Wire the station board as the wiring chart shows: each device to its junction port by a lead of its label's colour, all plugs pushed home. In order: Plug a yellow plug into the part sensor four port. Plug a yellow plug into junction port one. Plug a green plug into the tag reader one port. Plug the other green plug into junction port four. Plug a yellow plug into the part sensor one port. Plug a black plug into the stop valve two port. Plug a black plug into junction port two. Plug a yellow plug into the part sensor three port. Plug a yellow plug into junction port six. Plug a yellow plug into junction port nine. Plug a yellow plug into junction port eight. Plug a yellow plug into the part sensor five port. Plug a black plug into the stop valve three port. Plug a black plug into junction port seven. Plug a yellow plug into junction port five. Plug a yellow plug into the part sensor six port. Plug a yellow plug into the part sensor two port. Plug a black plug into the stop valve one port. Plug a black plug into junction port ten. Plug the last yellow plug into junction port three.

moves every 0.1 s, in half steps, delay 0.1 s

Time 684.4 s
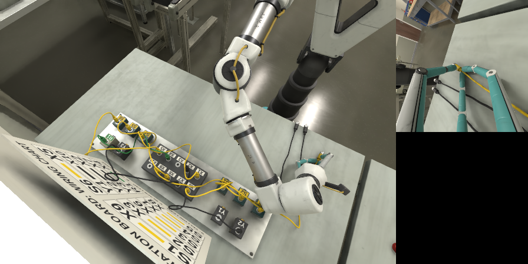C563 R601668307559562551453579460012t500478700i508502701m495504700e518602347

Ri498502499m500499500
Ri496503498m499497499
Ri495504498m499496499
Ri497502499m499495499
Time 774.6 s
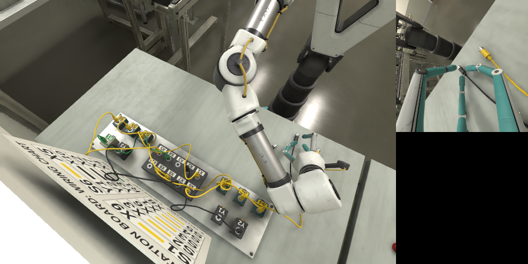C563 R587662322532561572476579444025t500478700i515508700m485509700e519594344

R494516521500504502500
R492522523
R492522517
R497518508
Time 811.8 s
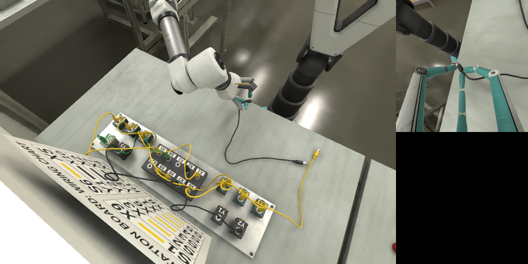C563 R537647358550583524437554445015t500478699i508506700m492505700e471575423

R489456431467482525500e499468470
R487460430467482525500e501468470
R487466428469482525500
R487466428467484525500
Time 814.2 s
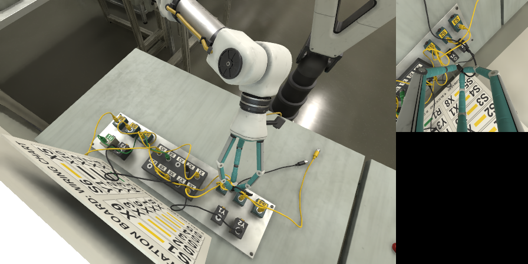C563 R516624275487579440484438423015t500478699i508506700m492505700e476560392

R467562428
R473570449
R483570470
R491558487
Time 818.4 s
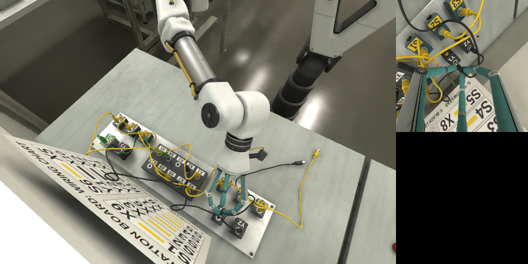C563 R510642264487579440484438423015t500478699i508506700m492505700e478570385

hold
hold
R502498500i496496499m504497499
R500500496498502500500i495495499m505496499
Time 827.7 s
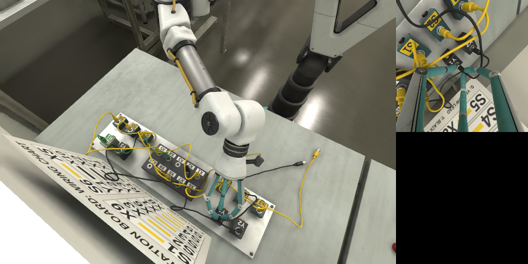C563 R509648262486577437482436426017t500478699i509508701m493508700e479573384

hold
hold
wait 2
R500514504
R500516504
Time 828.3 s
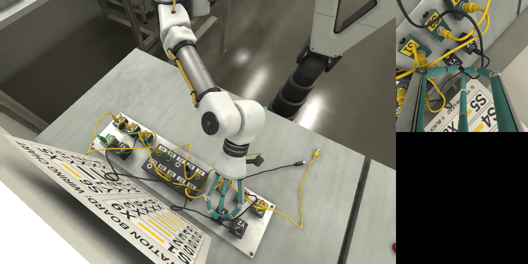C563 R509648262486577437482436426017t500478699i509509701m493509700e479574384

R499518506
hold
R502518504m505495498
R502518504i495496498
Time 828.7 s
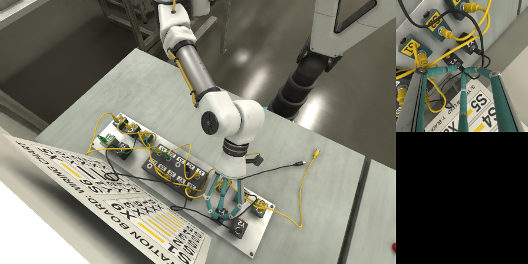C563 R509649262486577437482436426018t500479699i509510701m493509700e479574384

R500520502i496496499
Ri496495499m506494498
R500518502i495494499
Rm503495499
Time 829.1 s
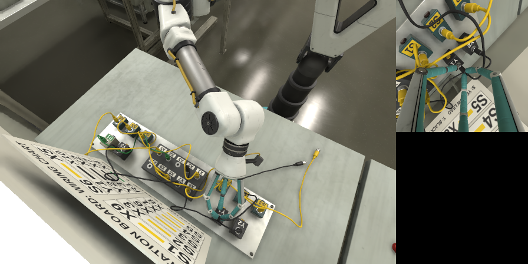C563 R509649262486577437482436426020t500479699i510511701m494511700e479574384

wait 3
R500518504
R499518506
hold
R499518506
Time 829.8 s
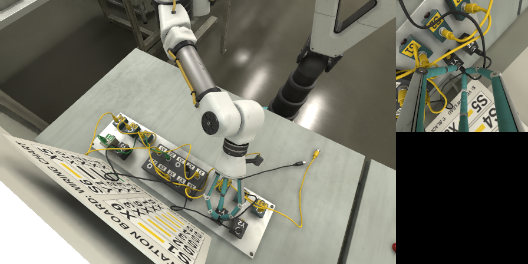C563 R509649263486576437482436426021t500479699i509512701m493512700e479574384

R501520506
hold
R501518506
hold
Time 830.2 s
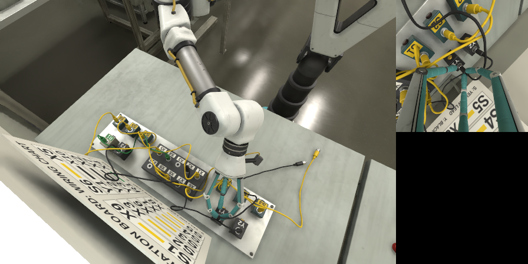C563 R509650263486577437482436425020t500479699i509512701m493511701e479574385

hold
hold
R500508500
R500504496
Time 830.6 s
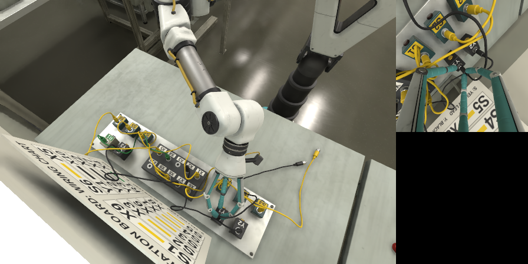C563 R510650263486577438482436425020t500479699i509512701m493511701e479574385

R499500494
R499496494
R499492494i495497499m504498499
R498490496500500500500m503499499
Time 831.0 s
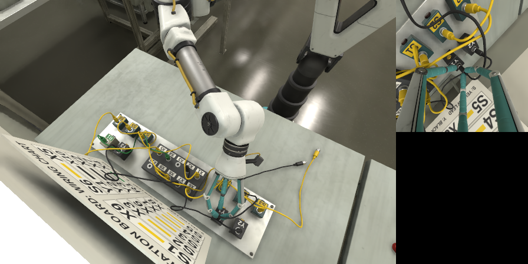C563 R509649262486577438482436425017t500478699i509508701m493508700e479574384

R498490498i495500499
hold
R500492500i496501499m502500500
hold
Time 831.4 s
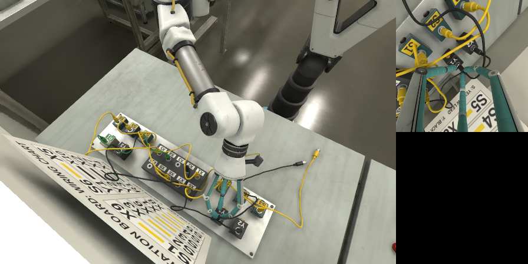C563 R509649262486577438481437425016t500478699i510506701m493507700e479573384

hold
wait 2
Ri504502500m496502499
Rm497502499
Ri504503500m497502499
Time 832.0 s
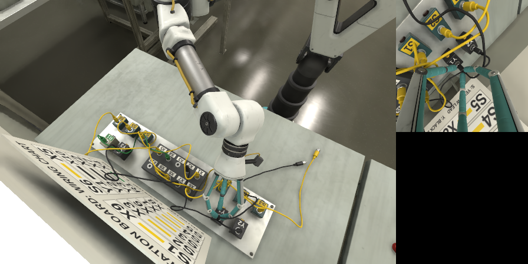C563 R509648262486577438481436425017t500478699i510506701m492506700e479573384

Rm498501501
Ri499500500
hold
Ri498499500
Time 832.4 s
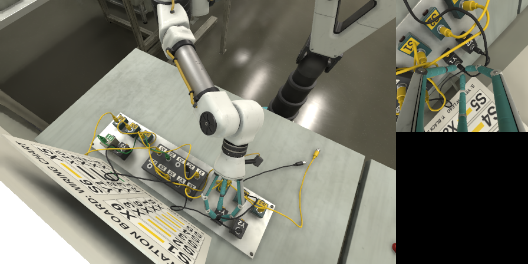C563 R509648262486577438481436425022t500478699i514508701m489509700e479573384

Ri497499500
Ri496499500
Ri496498500
Ri496499500
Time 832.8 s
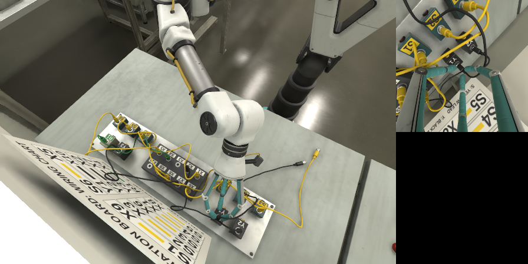C563 R509648262486577438481436425020t500478699i511507701m489509701e479573384

Ri497499499
Ri499500498
Ri502501499
Ri504502499
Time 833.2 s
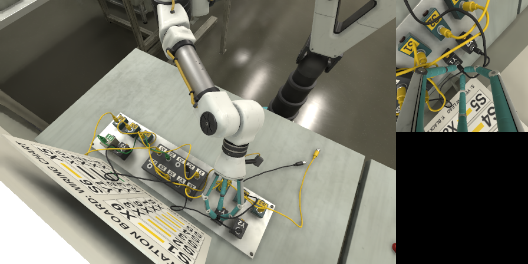C563 R509648262486577438481436425020t500478699i510507701m489509701e479573384

Ri504502500
Ri503502501
Ri500500501
R504490502i498499501
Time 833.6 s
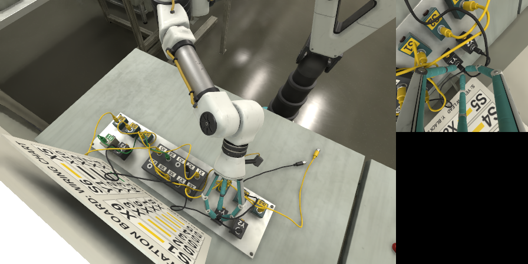C563 R509648262486577438481436425023t500478699i514509701m489509701e479573384

R505476511i498499499
R510454521
R520430538i498500498
R533416548505504494500i500500499m499499499
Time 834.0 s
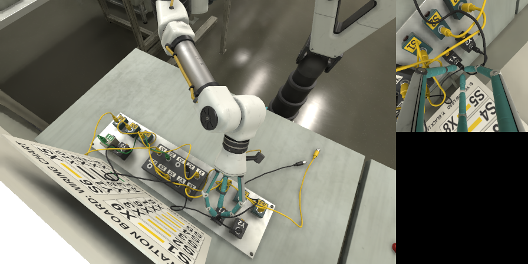C563 R509644264486577438481436425021t500478699i512507700m489509701e478572385

R540422546514510485500i501500500
R544436539522516478500
R549450531529520473500i502501500m499500500
R553458530531520471500
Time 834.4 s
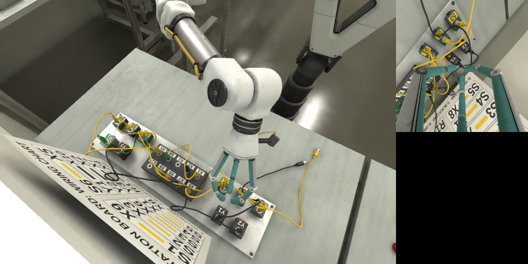C563 R515632272489583445472444422021t500478699i512507700m488508700e477566388

R557466530531522469500
R559474530531520471500
R561480528529522471500
R564486527529520471500
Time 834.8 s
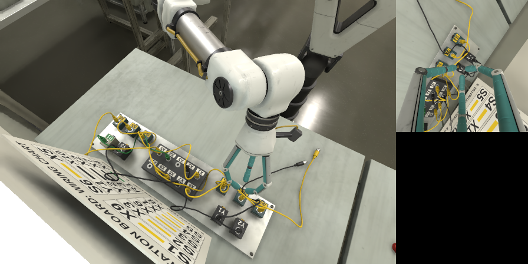C563 R525628278498592461454465418022t500478699i513508699m487508700e480563382

R566494527529522471500
R566498527529522471500e515506469
R566504525529522469500e515510471
R566510525529520469500
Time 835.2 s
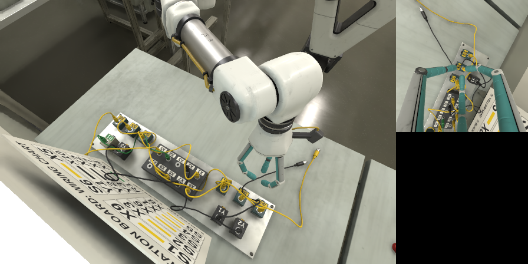C563 R537627283511597477439488421022t500478699i513508699m487508700e483563376

R564514523529520469500
R564524525529520471500
R560528520529522471500
R558532520529522471500
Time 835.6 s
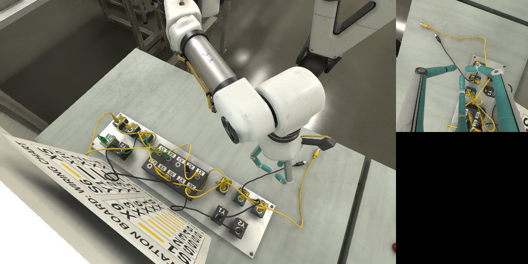C563 R548630288526596492430513429022t500478699i513508699m487508700e485566372

R554534520529522471500
R552538519529520471500
R550542519529520469500
R550546519529520469500
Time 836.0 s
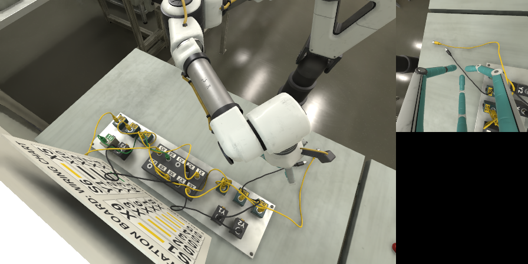C563 R558636292542591504426536443022t500478699i513508699m487508700e487574369

R548550519529522469500
R547554517529522471500
R545556515529522471500
R541560514529522471500
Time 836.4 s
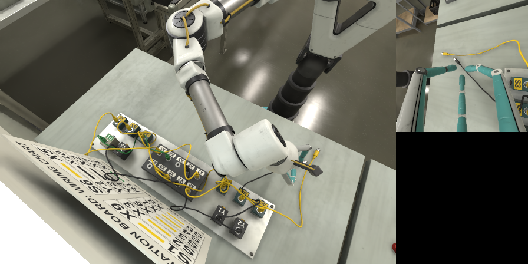C563 R567644296558580513429558460022t500478699i513508699m487508700e489585368

R539562516529522471500
R532562517527520473500
R528558517520516478500
R523550514516512484500
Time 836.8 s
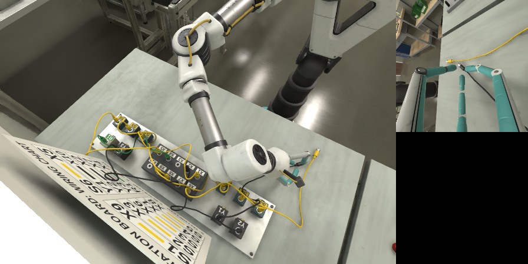C563 R574654299573567517436575480022t500478699i513508699m487508700e491597370

R519540512
R515530510e508516505
R511520507
R508510505
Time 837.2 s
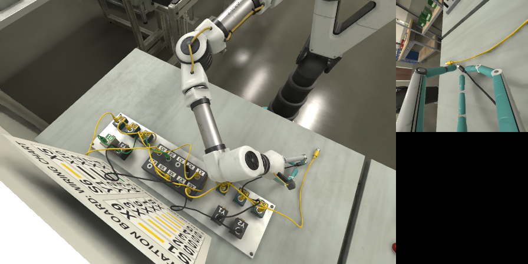C563 R577660300577561518440579487022t500478699i513508699m487508700e493604372

hold
hold
hold
R515508508500492500500
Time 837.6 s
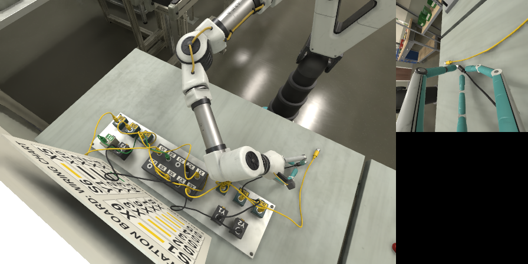C563 R577662301577561517440579487022t500478699i513508699m487508700e493604372

R527518515498484500500
R532526517
R525524513500492502500
R513518507
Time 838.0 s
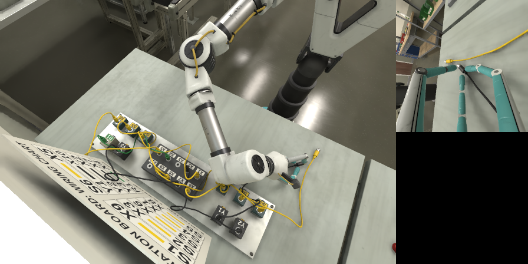C563 R581665303576561522441579482022t500478699i513508699m487508700e495605370

R506512505
R500508502
R500506502
hold
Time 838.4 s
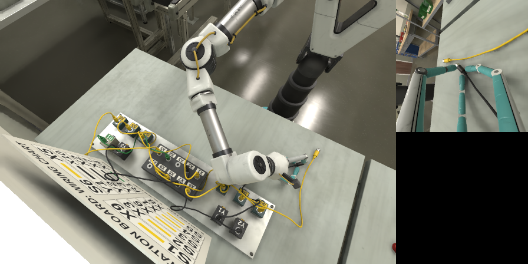C563 R581667304575562523441579482022t500478699i513508699m487507700e496606370

Rm499501500
R502500500i499501501m498502500
Ri499502501m498503500
Ri499504501m497505500
Ri500505501m498505501
Ri494502501m505501501
Rm505501501
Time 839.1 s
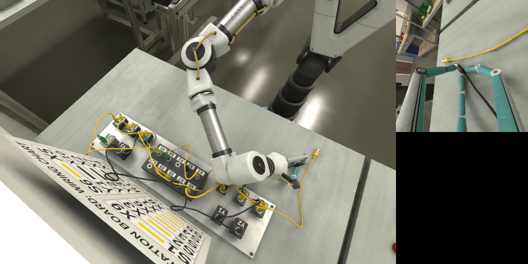C563 R581667304575562523441579482022t500478699i513507700m486508699e496606370

Rm505501501
Ri494499500m505500501
Ri494498499
Ri494497498m505499500
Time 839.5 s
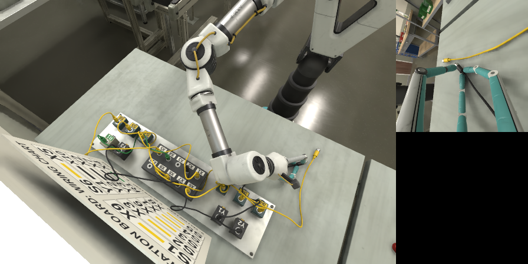C563 R581667304575562523441579482016t500478699i508505701m490506701e496606370

Ri496498498m507498499
Ri497499498m508498497
Ri498501498
Ri497502498m507500497
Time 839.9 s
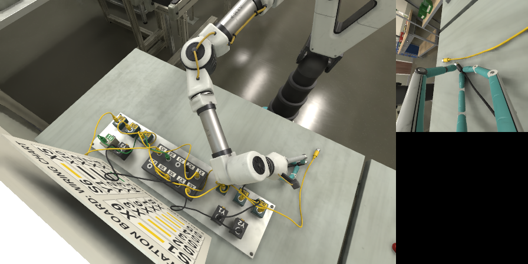C563 R581668304575562523441579482015t500478699i509504700m492504700e496607370

Ri495502498
Ri492502498m504500498
hold
hold
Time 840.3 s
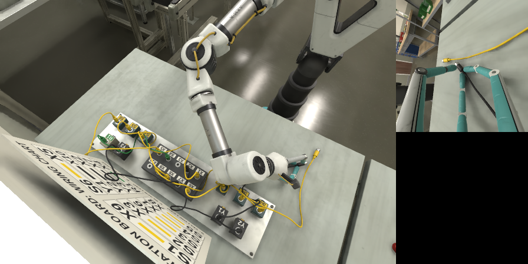C563 R581668304575562523441579482016t500478699i509505700m492506699e496607370

hold
Ri496497500m503496500
Ri497497501m502496501
hold
Ri494498499m506497499
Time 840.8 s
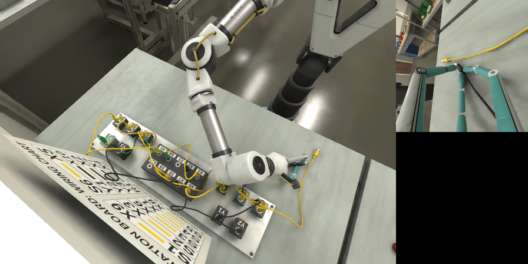C563 R581668304575562523441579482015t500478699i509504701m491503701e496607370

Ri491498497m509498497
Ri490500497m510500497
hold
Ri496501498m504501498
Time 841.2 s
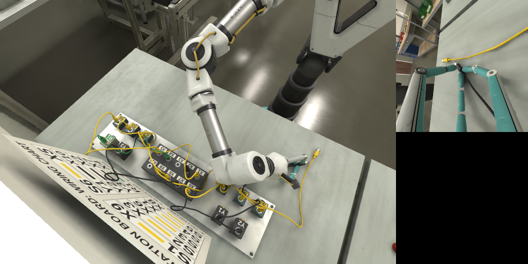C563 R581668304575562523441579482014t500478699i508503701m492503701e496607370

Ri496501498m504502498
Ri495502498m505503498
Ri492501497m508502497
Ri489499497m510500497
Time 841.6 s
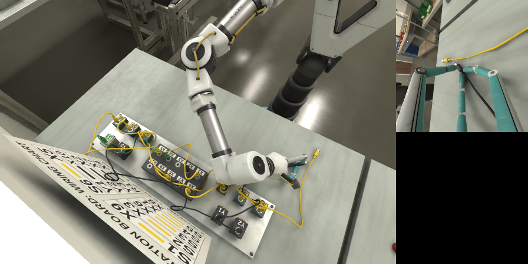C563 R581668304575562523441579482015t500478699i509505700m491505700e496607370

hold
hold
hold
R496486500
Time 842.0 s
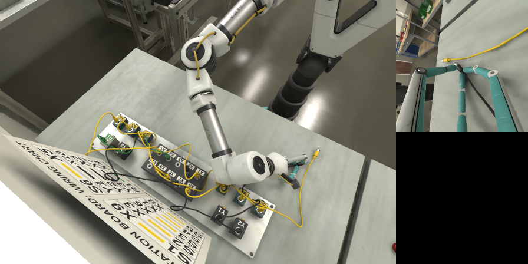C563 R581668304575562523441579482015t500478699i508505700m492505700e496606370

R488470499498498502500
R475440493493498509500
R465418490488494519500
R459402488485494529500
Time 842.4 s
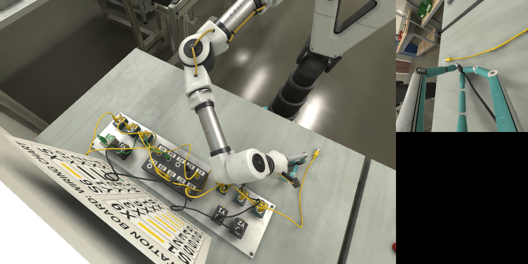C563 R578662303573564522439577480015t500478699i508505700m492506700e495604370

R457400488482492534500
R455402485480492536500e477400490
R451406485480490536500
R445408484480490536500
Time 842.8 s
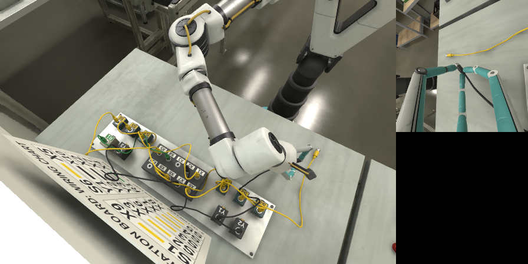C563 R569647300559579517427561470015t500478699i508505700m492506700e490589369

R443412486482490534500
R437416486482492534500
R433418487482492536500
R429422489480492536500
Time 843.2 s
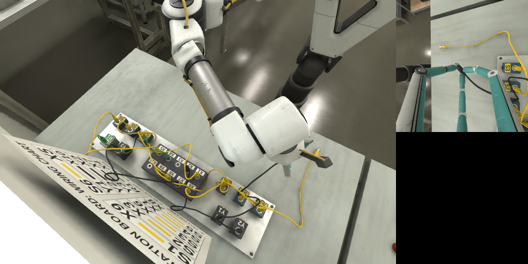C563 R558633297541591510418541460015t500478699i508505700m492506700e488574368

R425426488480490536500
R423430488480490536500
R423434488480490536500
R421440490480492536500e491438525
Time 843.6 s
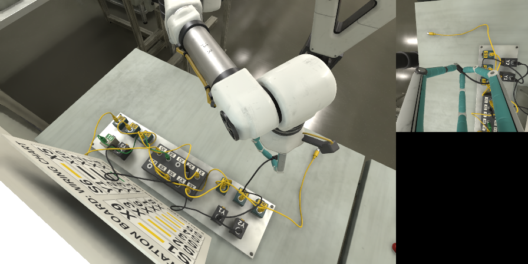C563 R543621294521598501414518452015t500478699i508505700m492506700e486562371

R418446492480492536500
R414450493480492536500
R412456495482492536500
R408460495482492536500
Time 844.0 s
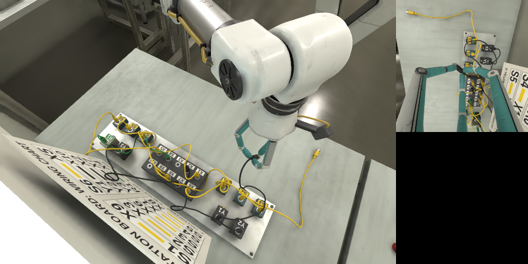C563 R527613292500599489415495447015t500478699i508505700m492506700e484552376

R408464497480492536500
R407472503480492536500
R407478509480490536500
R404486512480490536500
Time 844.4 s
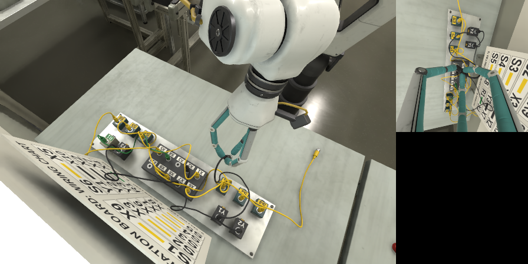C563 R509607290481596478422472445015t500478699i508505700m492506700e482547383

R402492514480492536500
R401500520480492536500
R401508522480492534500
R403516526485494529500
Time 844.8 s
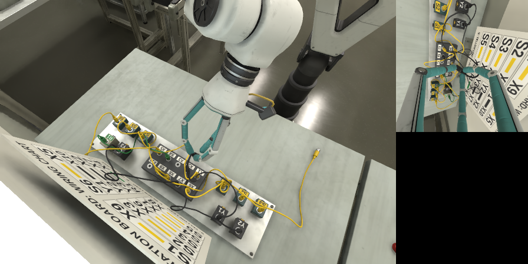C563 R491606292463587466433450446015t500478699i508505700m492506700e477547394

R407524529488496523500
R410532531
R412540533
R414544532
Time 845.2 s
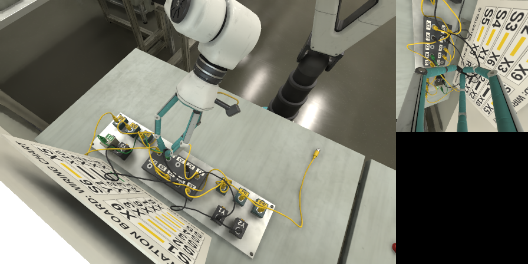C563 R474610296454579459441439448015t500478699i508504700m492506700e473552406

R419546528
R430544521
R440538516
R455526509498500502500
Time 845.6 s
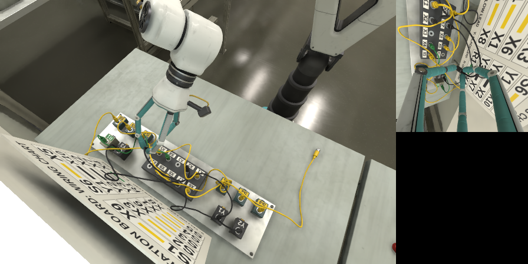C563 R460618300454579459441439448015t500478699i508504700m492507700e471557415

R469518505
R481510504
R490506501
hold
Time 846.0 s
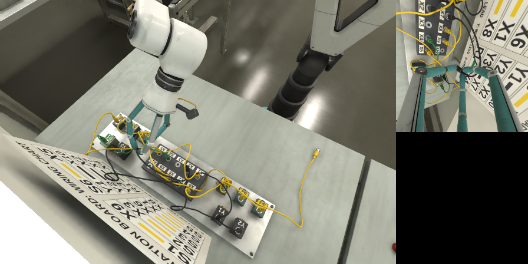C563 R454622301454578458441438448015t500478699i508504700m492507700e471559419

hold
hold
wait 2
Rt500494500
hold
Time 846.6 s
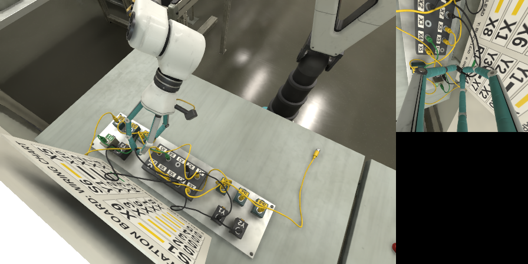C563 R453622301454578458441438448015t500478699i508504700m492507700e471559419

Rt500494500
Rt500494500
hold
hold
